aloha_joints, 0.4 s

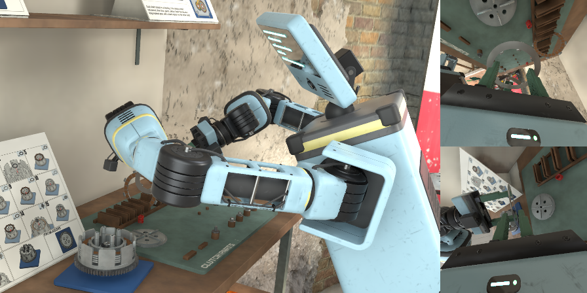R joints 126 21 -88 119 -132 63 -47, 494 81 208, 63 55 -55, -6 -67 -74, 21. L joints 126 44 -91 91 -51 69 92, 533 121 182, -7 -66 -75, 77 -51 38, 58. Torso joints 409. Base. Camera -59 1377 602, 31 -92 -24, -94 -34 9
[2.198, 0.773, -1.585, 1.594, -0.883, 1.197, 1.605, 0.53, 2.198, 0.361, -1.537, 2.078, -2.296, 1.105, -0.825, 0.19, 0.409, 0.000, 0.000, 0.000]

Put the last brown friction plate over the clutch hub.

[2.204, 0.785, -1.596, 1.603, -0.894, 1.196, 1.631, 0.58, 2.257, 0.397, -1.556, 2.117, -2.220, 1.152, -0.875, 0.19, 0.410, 0.000, 0.000, 0.000]
